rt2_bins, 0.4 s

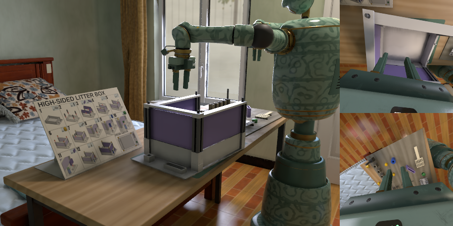R 481 -234 1135, 0 0 -100, -100 0 0, 24. L 184 707 1076, 6 0 -100, 7 -100 1, 46. Base. Camera -746 1544 1265, 75 -62 -23, -64 -77 0

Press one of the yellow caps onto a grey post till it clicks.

0 128 128 128 128 128 128 199 164 66 130 127 114 113 148 128 128 128
